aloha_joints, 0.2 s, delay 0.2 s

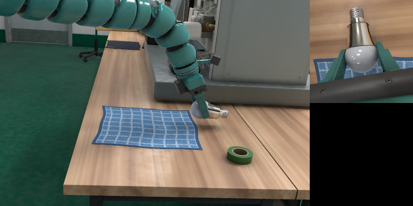R joints 44 26 -17 1 -22 -20 32, 814 -455 52, 32 -27 -91, -60 -80 3, 55. Torso joints 660. Camera -45 -985 421, 73 60 -34, 65 -75 7
[0.769, 0.446, -0.304, 0.015, -0.387, -0.357, 0.563, 0.50, 0.660]

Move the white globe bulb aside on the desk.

[0.829, 0.474, -0.255, -0.029, -0.195, -0.300, 0.232, 0.46, 0.660]
